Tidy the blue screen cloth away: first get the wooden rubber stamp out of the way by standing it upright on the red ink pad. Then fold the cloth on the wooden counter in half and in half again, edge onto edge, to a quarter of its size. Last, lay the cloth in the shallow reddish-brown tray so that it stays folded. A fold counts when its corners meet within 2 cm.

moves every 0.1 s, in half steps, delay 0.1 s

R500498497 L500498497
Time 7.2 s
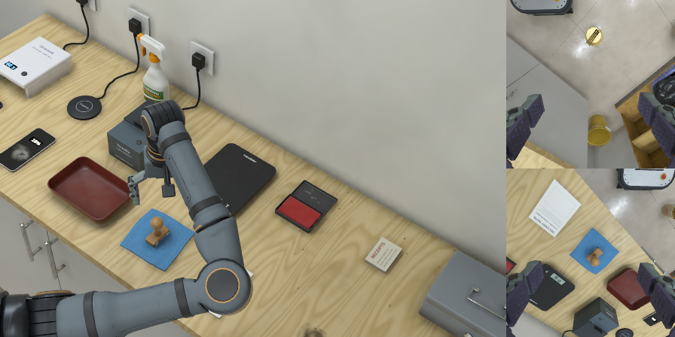C548 R482783475500600500401500484106e513758407 L292805456500600500401500484106e280723379

R499500499501502501500
R498506507500512508500
R495518521499528517500
R492532539495552531500
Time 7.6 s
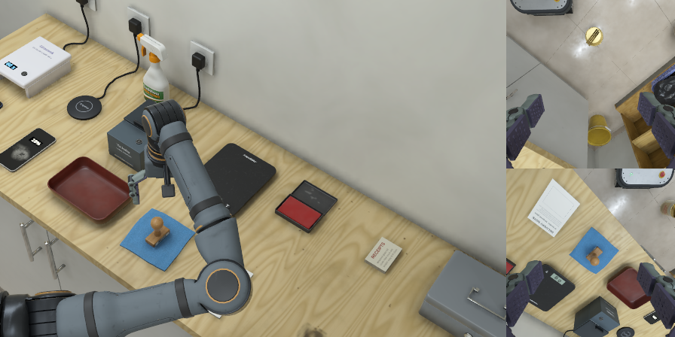C548 R482784476498600500401498487106e514759407 L292805456500600500401500484106e280723380

R491550559490574543500
R490566573483596556500e500580543
R492584585471614563500e498596542
R495600588458626567500e492610542
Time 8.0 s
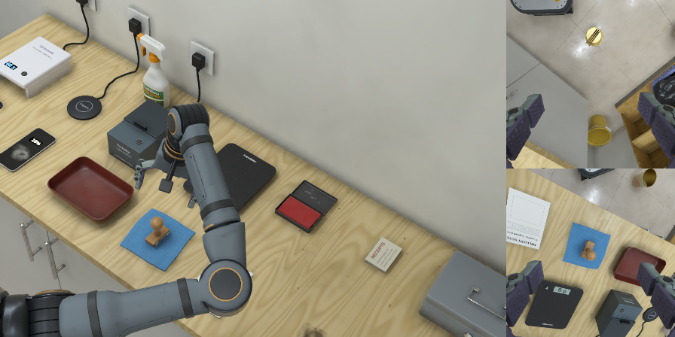C548 R480792485474597500407475528106e514766411 L292805456500600500401500484106e280723379

R499614586445630568500e487612536
R503624578435628566500
R505626565430620563500
R506622551430606554500
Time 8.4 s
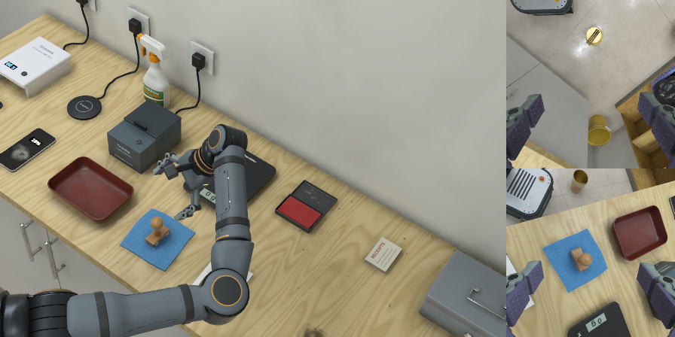C548 R480810499440580504462467586106e512783418 L292805456500600500401500484106e280723379

R505606536439586543500
R504584523453564531500
R502554511469540519500
hold
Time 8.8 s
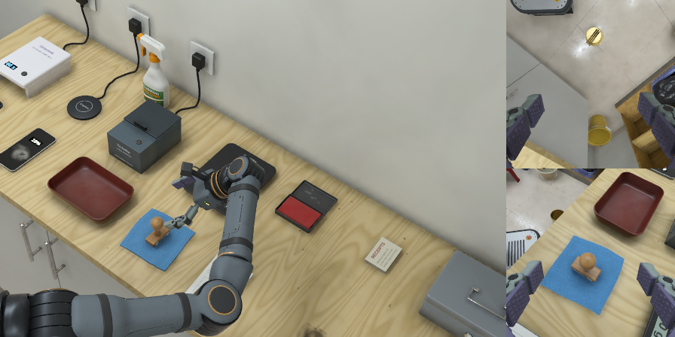C548 R481827505425566511511495599106e509796419 L292805456500600500401500484106e280723379

L497500497
hold
hold
hold
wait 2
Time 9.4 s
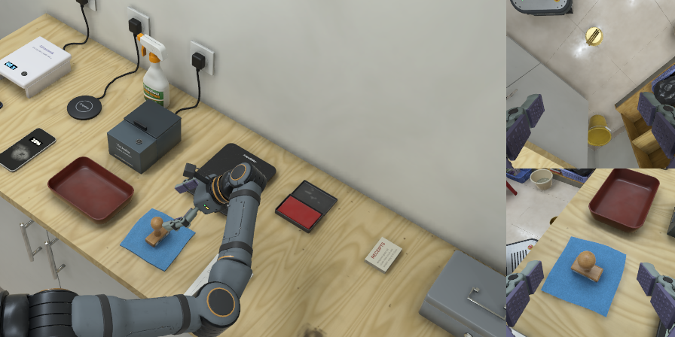C548 R482829506424564513517500599106e508798419 L292805456500600500401500484106e280723380

R498496494
R498494494
hold
hold
hold
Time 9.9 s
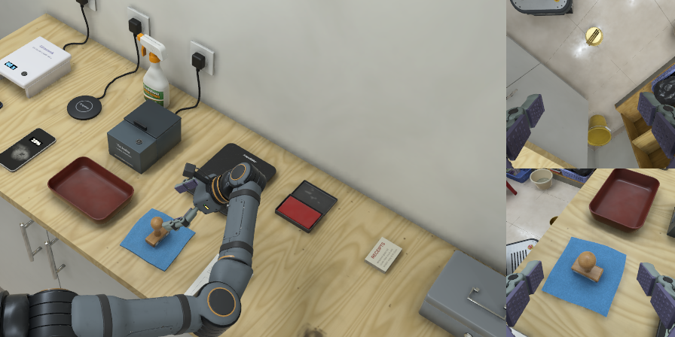C548 R481829506424564513517500599106e509797419 L292805456500600500401500484106e280723380

R489532491500500500464
R481562488500502500460
R471578488500502500460
R468568491500502500460
R465550497500500500460
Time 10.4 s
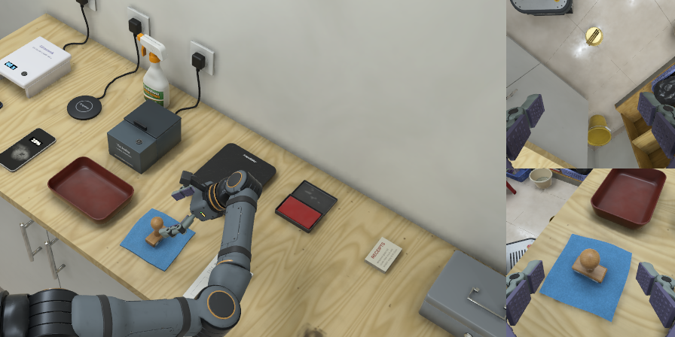C548 R479836505424564513517500599101e509799417 L292805456500600500401500484106e280723380

R464534502501500499465
R473520503
hold
R494500500
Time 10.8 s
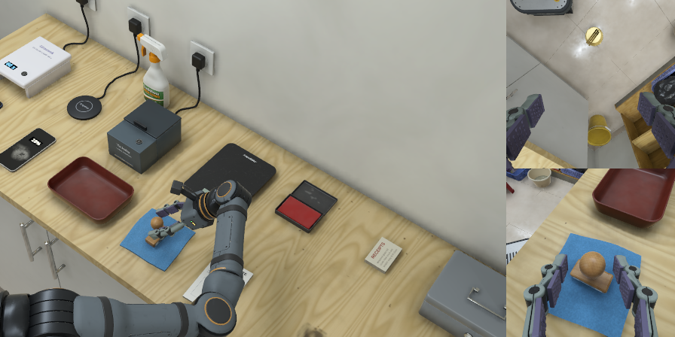C548 R474843505424564513517500599055e506804417 L292805456500600500401500484106e280723380

R497498497500500500495
hold
hold
hold
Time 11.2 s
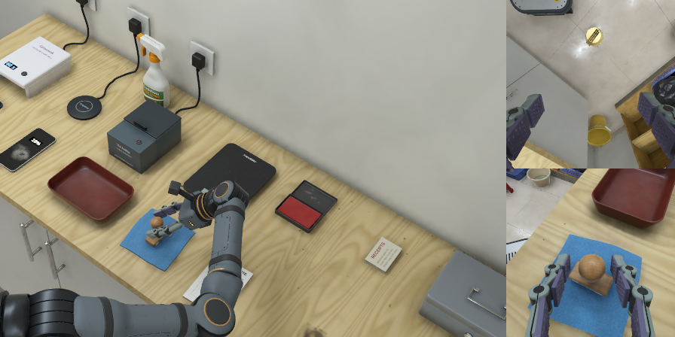C548 R473844505425564513517500598050e506805417 L292805456500600500401500484106e280723380

R499498499500500500460
R499498499500500500460
R500498497500500500460
R500496497500500500466
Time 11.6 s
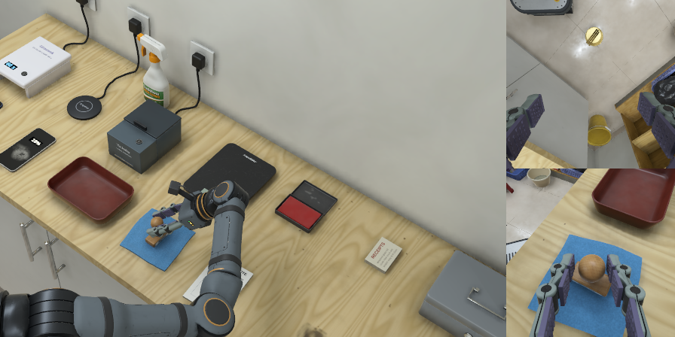C548 R473844505425564513517500598034e506805417 L292805456500600500401500484106e280723380

hold
hold
R499488496
R499468496
